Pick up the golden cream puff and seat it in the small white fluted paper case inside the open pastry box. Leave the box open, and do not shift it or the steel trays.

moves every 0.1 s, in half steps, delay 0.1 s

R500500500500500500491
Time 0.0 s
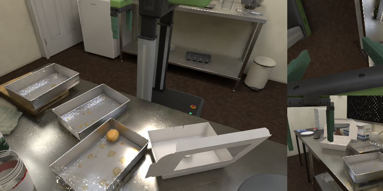C537 R479580471500600500458500409110e496513489

R501500482498504499500
R503500454497512501485
R507500419496522500500
R507500389493528501491
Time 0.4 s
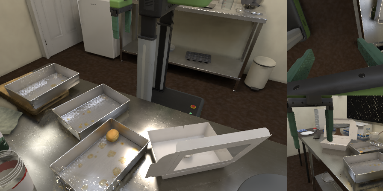C537 R479580467500600499454499411091e496513488

R507500373491534500500
R507498366489536499491
R504498362489536499500
R505498361488536500490
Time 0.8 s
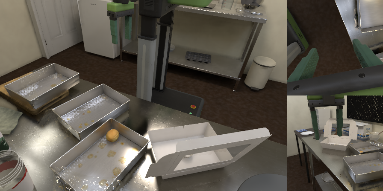C537 R480580450500600496441496420073e496513473

R503498360488536500500
R502498361488536500491
R502496361488536500500
R500496362488536500500
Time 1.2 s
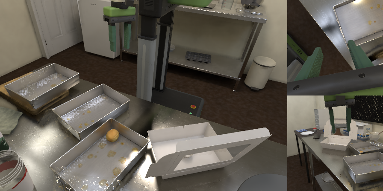C537 R480580425498599490424492436054e495513455

R500496362488538500500
R497496363488538500500
R497496363489538499500
R495496362489536499500
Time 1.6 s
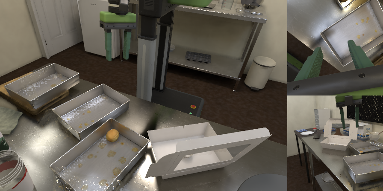C537 R480579402495599485412489454054e496513436

R495494362488536500500
R492494363488538500500
R494494373488536500500
R493494386489532499500
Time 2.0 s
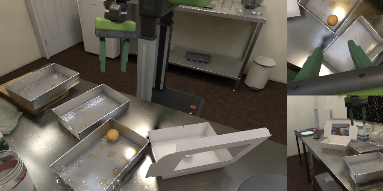C537 R479579380492598481404487474054e496513417

R494496409491524500500
R497496432493518501500
R497496457495512502500
hold
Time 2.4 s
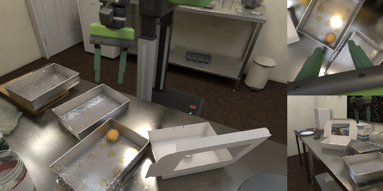C537 R478578365489597478402487488054e496513403

hold
R501500498
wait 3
R500508500e498508499
R500518500e498518499
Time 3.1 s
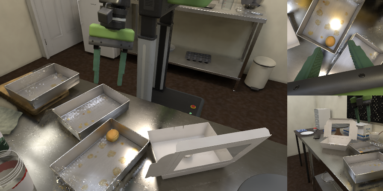C537 R478578364489597477401486490054e496513402

R500534500e498534499
R500548500e497546496
R500564500e497556494
R500572500e497560494
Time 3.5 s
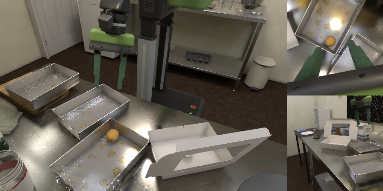C537 R478582364489597477401486490054e496517402

R500574500e498560495
R501570498e499560497
R501572498e500560500
R501570498e500560500
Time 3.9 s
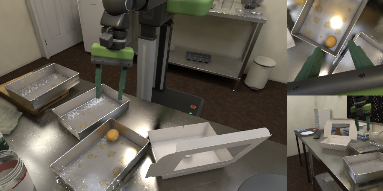C537 R478592364489597478401487490054e496527401

R500572500e500560500
R500572500e500560500
R500570500e500560500
R500572500e500560500
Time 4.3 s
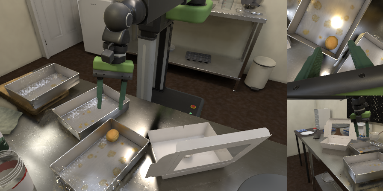C537 R478602364489597478401487490054e496537401

R500570500e500560500
R500572500e500560500
R500568500e500560500
R500560500e503560504
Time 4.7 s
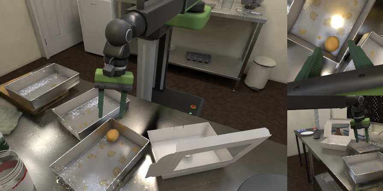C537 R478611364489597478401487490054e496547401

R500544500e503546504
R500526500
hold
hold
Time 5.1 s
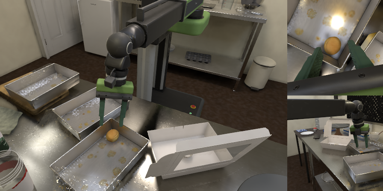C537 R478620364489597477401486490054e496555402

hold
R502498497500508500493
R501498494500516500500
R502498492499524502500
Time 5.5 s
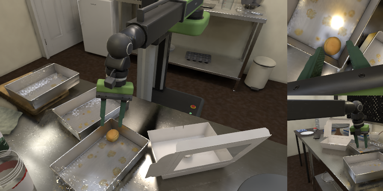C537 R478620363488597477401486492047e496556401

R501498494498528503500
R501498494496528503500
R503498495496526503500
R502498497496520503500
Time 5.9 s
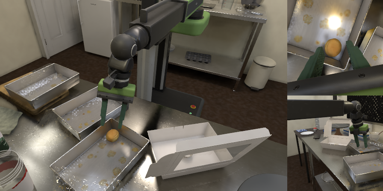C537 R478620362484596478401485507047e499555400

R502498497499516502500
hold
hold
R500500500
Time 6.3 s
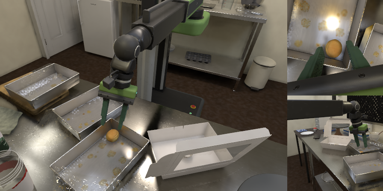C537 R478620362481596479403484516047e501555399

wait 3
R499500497497500501500
R497498496
R497498496
hold
hold
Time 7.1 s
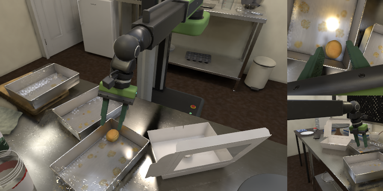C537 R478620361481596478403484516047e501556399

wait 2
R500502500
R500510500e500512500
R500526500e500528500
R500546500e498542499
R500560500e497554496
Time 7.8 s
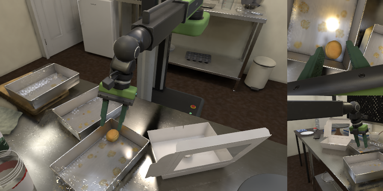C537 R478620361481596478403484516047e501557399

R500566500e498558499
R500562500e500560500
R500550500e503552502
Re503532502
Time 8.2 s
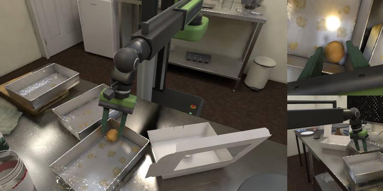C537 R478630361481596478403484516047e501566399

hold
hold
hold
R500500500500500500487
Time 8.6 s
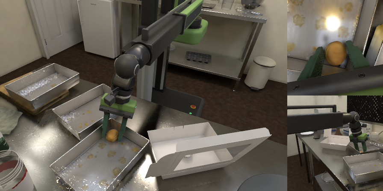C537 R477634361481596478403484516047e501570399

hold
hold
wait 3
R501498498
R501490498e502490501
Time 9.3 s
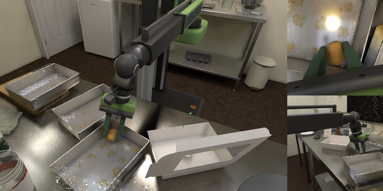C537 R477634361481596478403484516034e501570399

R501472498e502474501
R500452500e503456504
R500436500e503444506
R500428500e507440508
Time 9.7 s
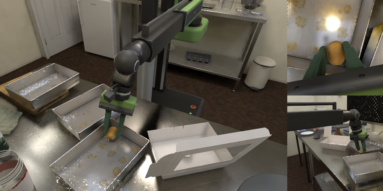C537 R477630361480596478403484516034e501567399

R500428500e505440507
R502436501e502440501
R502450501e497448496
hold
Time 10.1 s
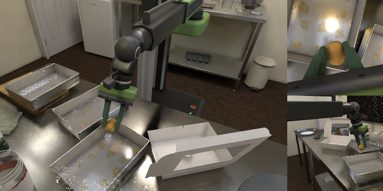C537 R477621361480595477403483516034e501557399

hold
hold
hold
R529500493
R559500485499498497500
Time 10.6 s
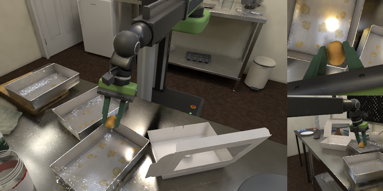C537 R478617361481596478403484516034e501553399

R598502477500496496500
R622504470501496494500
R635504468502496492500
R640504467502496492500
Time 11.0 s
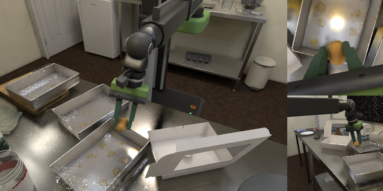C537 R490617358483596478402486515034e511553397

R640502467502496492500
R642502468502496492500
R642502468502496492500
R639502468500496491500
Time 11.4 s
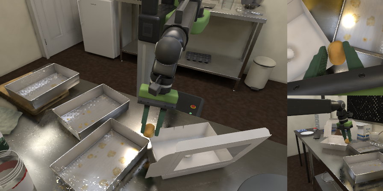C537 R513618353487597479401490512034e528553391

R626502472500496491500
R608502476
R584502481501498494500
R561502486
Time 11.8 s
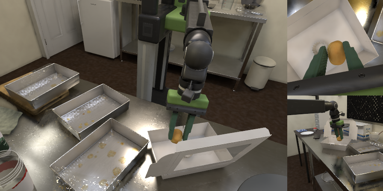C537 R534618348492597479401494510034e544553387

R537502491
hold
R505500498
hold
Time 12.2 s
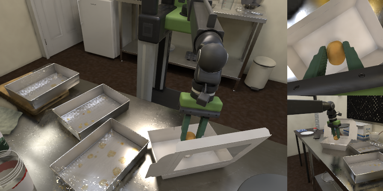C537 R542618346493598479401495510034e550553385

R500498500500498500500
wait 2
R500500500
R500506500
R500518500e500518500
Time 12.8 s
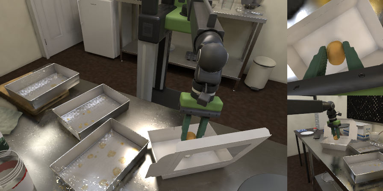C537 R542618346493598479401495509034e550553385

R500536500e499536497
R500554500e497548496
R501566498e498558495
R501568498e498560495
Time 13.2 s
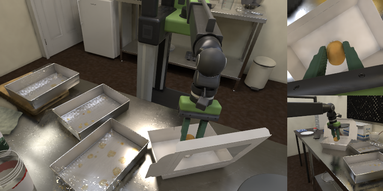C537 R542621346493598479401495509034e550557385

R500560500e500560500
R500544500e501546503
hold
hold
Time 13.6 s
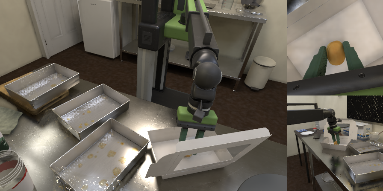C537 R542631346494598480401495509034e550567385

hold
hold
hold
R500500500500500500536
hold
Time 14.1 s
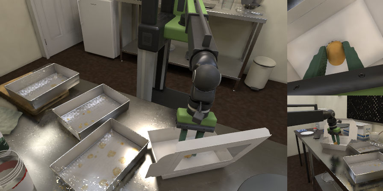C537 R542633346493598479401495509034e550568385

hold
hold
hold
hold
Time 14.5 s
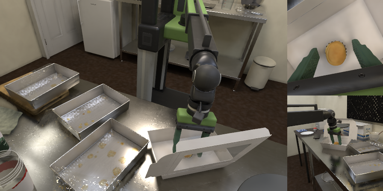C537 R542633346493598479401495509070e550568385

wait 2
R500496500
R500486500e500486500
R500468500e500468500
R500448500e501454503
R502432501e502444505
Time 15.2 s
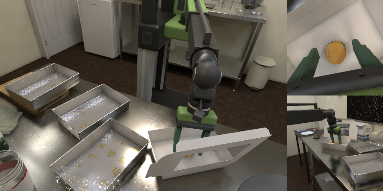C537 R542631346493598479401495509070e550566385

R502426501e503440506
R503428499e503440504
R501428498e501440503
R500430500e500440500
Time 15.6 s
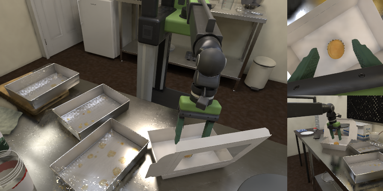C537 R542620346493597478401495509070e550557386

R500432500e498440499
R500438500e497440496
R500452500e497452494
hold
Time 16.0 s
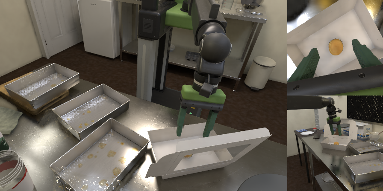C537 R542612346493597478401495509070e550547385

R500490500
hold
hold
hold
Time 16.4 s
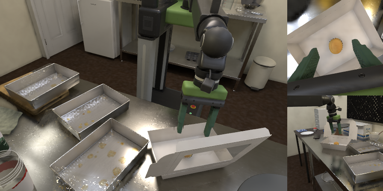C537 R542608346494598479401495509070e550543385

hold
hold
hold
hold
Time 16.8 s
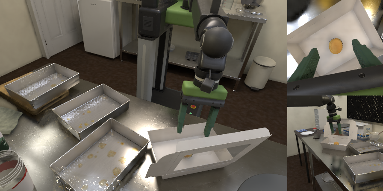C537 R542608346494598479401495509070e550543385

hold
hold
hold
hold
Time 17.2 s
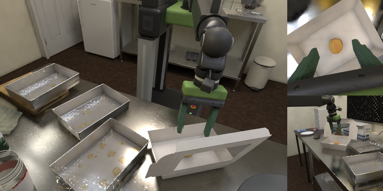C537 R542608346494598479401495509070e550543385

done
